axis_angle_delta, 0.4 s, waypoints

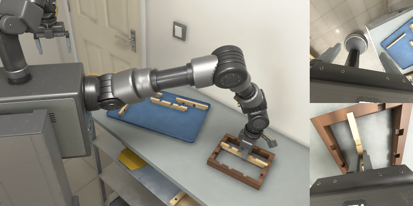R 32 -780 38, 2 1 -100, -74 67 0, 11. L 457 -21 340, 0 0 -100, 0 -100 0, 110. Base. Camera -700 -297 938, 77 -11 -62, -13 -99 1

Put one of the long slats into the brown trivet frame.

right position: 0.0 0.0 -0.8; rotation: -0.68 0.73 0.01 0.7; gripper: 0.0
left position: 0.0 0.0 0.0
base: 0.0 0.0 0.0
